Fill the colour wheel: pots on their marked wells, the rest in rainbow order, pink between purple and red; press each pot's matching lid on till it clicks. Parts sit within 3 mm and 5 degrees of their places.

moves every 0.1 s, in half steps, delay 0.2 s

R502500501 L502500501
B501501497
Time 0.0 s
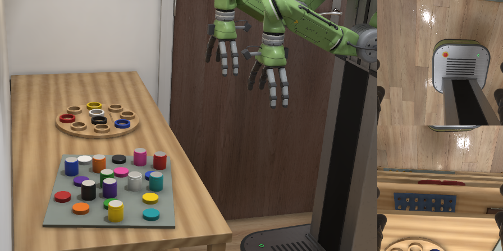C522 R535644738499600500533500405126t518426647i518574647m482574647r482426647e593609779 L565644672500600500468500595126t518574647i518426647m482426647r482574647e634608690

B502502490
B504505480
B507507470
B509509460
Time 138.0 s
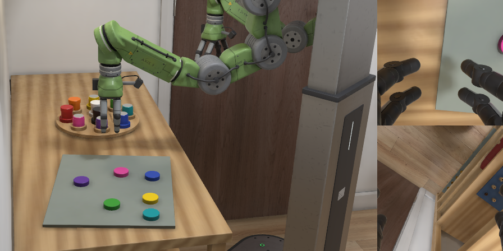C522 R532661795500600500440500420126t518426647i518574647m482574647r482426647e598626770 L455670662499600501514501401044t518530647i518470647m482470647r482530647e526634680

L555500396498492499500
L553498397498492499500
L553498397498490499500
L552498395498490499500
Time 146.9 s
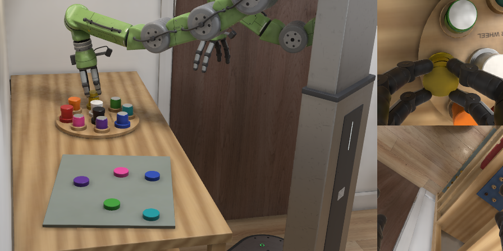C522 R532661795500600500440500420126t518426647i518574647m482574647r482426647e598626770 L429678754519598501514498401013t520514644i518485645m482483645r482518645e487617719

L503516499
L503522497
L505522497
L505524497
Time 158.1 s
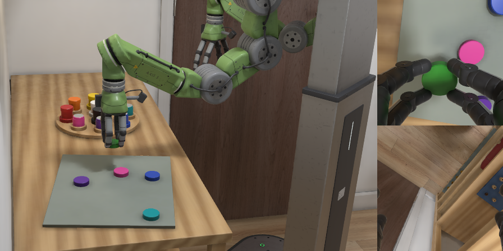C522 R532661795500600500440500420126t518426647i518574647m482574647r482426647e598626770 L457674649500600499526500403016t520514645i518483645m482483646r482516645e525639676

L491500604502506501500
L490500606503508499500
L490500608503508499500
L491500610502508501500i501531484m501531484r501470484
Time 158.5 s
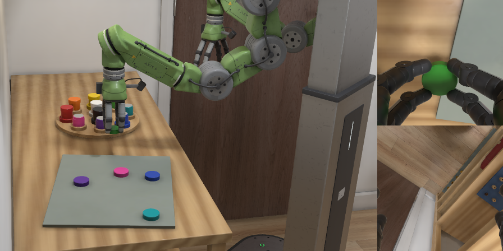C522 R532661795500600500440500420126t518426647i518574647m482574647r482426647e598626770 L455673672499600499521500402016t520514645i518483645m482483646r482516645e527639683

L493500609502508501500
L493500609502506501500i501531484m501531484r501470484
L494498607502506501500i501531484m501531484r501470484
L493498605502508501500i501531484m501531484r501470484
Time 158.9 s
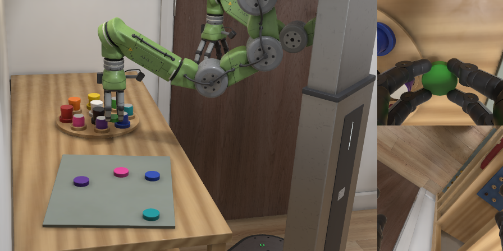C522 R532661795500600500440500420126t518426647i518574647m482574647r482426647e598626770 L453674695500600500515500401016t520514645i518483645m482483646r482516645e525639689

L493498605502508501500t498480491i502531484m502531484r502470484
L493498605502506501500i502531484m502531484r502470484
L494498607502506501500i502531484m502531484r502470484
L495498605502508501500i502531484m502531484r502470484
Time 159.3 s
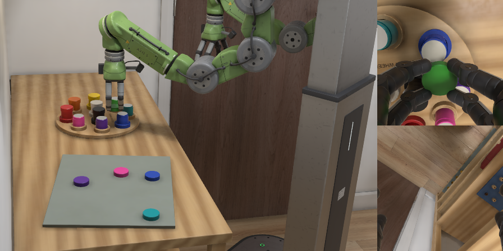C522 R532661795500600500440500420126t518426647i518574647m482574647r482426647e598626770 L451674717500600499510499401016t520514645i518483645m482483646r482516645e520639696

L493498603501508503500i502531484m502531484r502470484
L494498594501506503500i502531484m502531484r502470484
L495504572502506501500i502531484m502531484r502470484
L497510545502506501500i502531484m502531484r502470484
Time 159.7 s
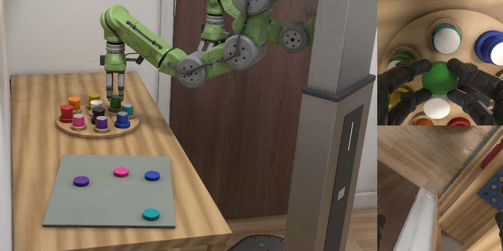C522 R532661795500600500440500420126t518426647i518574647m482574647r482426647e598626770 L449674739500600499505499400016t520514646i518483645m482483646r482516645e514638707

L500514519i502531484m502531484r502470484
L501510504i502531484m502531484r502470484
L501504498i502531484m502531484r502470484
L501500498i502531484m502531484r502470484
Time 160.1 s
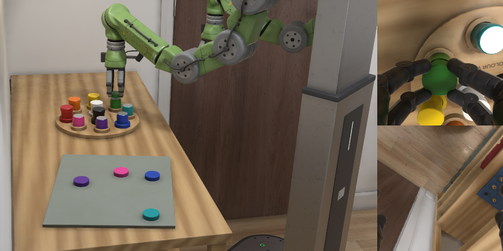C522 R532661795500600500440500420126t518426647i518574647m482574647r482426647e598626770 L448677751500600499502499400016t520514646i518483645m482483646r482516645e511638712

L503500499502500501500i502531484m502531484r502470484
Lt497480491i502531484m502531484r502470484
Li503531484m503531484r503470484
Li503531484m503531484r503470484
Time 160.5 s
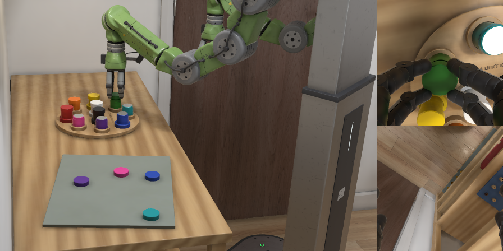C522 R532661795500600500440500420126t518426647i518574647m482574647r482426647e598626770 L448678751500600500502500400016t520514646i518483645m482483646r482516645e511639712

Li503531484m503531483r503470484
Li503531484m503531483r503470484
L501498496i503531484m503531483r503470484
Li503531484m503531483r503470484
Li503531484m503531483r503470484
Li503531484m503531483r503470484e505462497
